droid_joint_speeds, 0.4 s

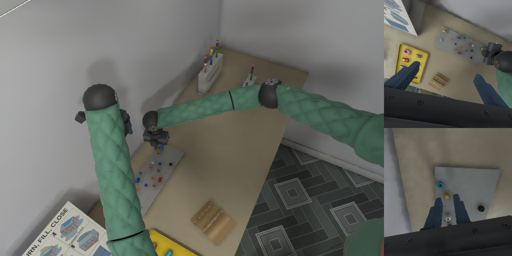R joints 60 42 -74 71 70 -79 -69, 906 -382 53, 0 0 -100, -99 -12 0, 23. L joints 71 0 -51 71 56 -116 55, 889 -149 421, 0 0 -100, 0 -100 0, 110. Torso joints 835. Base. Camera 501 207 1123, 22 -56 -80, -94 -33 -2

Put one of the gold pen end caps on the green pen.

[0.00, -0.02, 0.00, -0.03, -0.01, 0.01, -0.01, 0.79, 0.00, 0.00, 0.00, 0.00, 0.00, 0.00, 0.00, 0.00, 0.000, 0.000, 0.000, 0.000]
